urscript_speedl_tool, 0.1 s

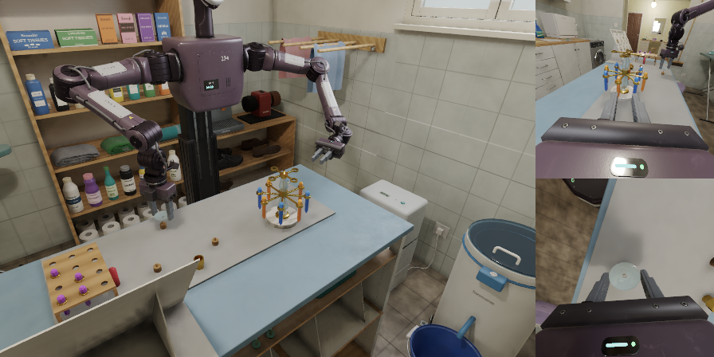R -346 636 879, 0 100 0, 93 0 -38, 55. L 200 546 1118, -59 17 -79, -80 0 60, 25. Base. Camera 1521, 1 49 87, 100 -1 0

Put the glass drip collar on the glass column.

speedl(in_tool([0.079, 0.144, -0.080, -0.01, 0.01, -0.15]), a=5) # right
rq_move(150) # right
speedl(in_tool([0.000, 0.000, 0.000, 0.00, 0.00, 0.00]), a=5) # left
rq_move(197) # left
set_base([0.000, 0.000, 0.00])
